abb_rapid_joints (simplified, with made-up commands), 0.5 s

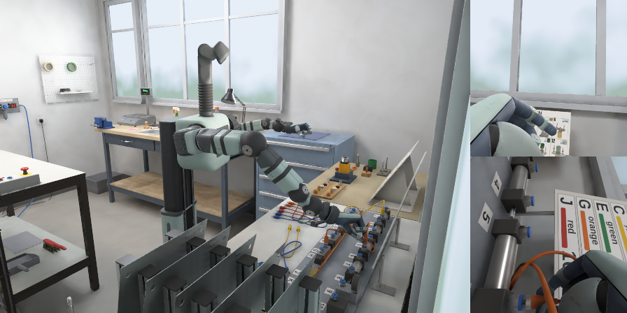R joints 100 16 15 67 -13 27 -72, 730 -231 83, 61 -32 -72, 71 63 32, 0, tips 5 34 103, 14 51 107, 5 37 53, -8 37 46. L joints 125 118 66 122 20 -12 -48, 446 382 320, 55 -72 -42, -81 -36 -45, 16, tips 13 -19 105, 13 -60 106, 5 -36 62, -8 -34 56. Torso joints 791. Base. Camera 671 -1313 632, -33 91 -25, 94 34 -1
T_ROB_R: MoveAbsJ [100.5,15.8,14.8,66.6,-12.7,27.3,-71.6], v10, fine, tool0;
T_ROB_R: g_MoveTo 0.0;
T_ROB_R: Set_thumb [4.5,33.6,102.7];
T_ROB_R: Set_index [13.6,50.5,106.6];
T_ROB_R: Set_middle [5.4,37.4,52.5];
T_ROB_R: Set_ring [-8.3,36.6,46.5];
T_ROB_L: MoveAbsJ [125.4,118.0,65.7,122.0,20.5,-11.6,-48.2], v10, fine, tool0;
T_ROB_L: g_MoveTo 16.3;
T_ROB_L: Set_thumb [12.7,-19.0,104.6];
T_ROB_L: Set_index [12.9,-59.6,105.6];
T_ROB_L: Set_middle [5.4,-36.1,61.7];
T_ROB_L: Set_ring [-8.1,-33.6,55.5];
Set_torso [790.5];
Set_base [0.0,0.0,0.0];

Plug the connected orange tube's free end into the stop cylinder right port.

T_ROB_R: MoveAbsJ [99.3,15.9,14.6,65.8,-13.0,27.2,-71.4], v20, fine, tool0;
T_ROB_R: Set_thumb [15.9,59.5,90.1];
T_ROB_R: Set_index [19.4,17.8,89.3];
T_ROB_R: Set_middle [5.4,37.5,52.5];
T_ROB_R: Set_ring [-8.3,36.7,46.4];
T_ROB_L: MoveAbsJ [125.5,117.7,65.6,122.1,20.4,-11.3,-48.1], v10, fine, tool0;
T_ROB_L: g_MoveTo 16.0;
T_ROB_L: Set_thumb [12.9,-19.2,104.6];
T_ROB_L: Set_index [12.9,-59.4,105.6];
T_ROB_L: Set_middle [5.4,-36.3,61.3];
T_ROB_L: Set_ring [-8.1,-33.5,55.0];
Set_base [0.0,-0.1,0.0];
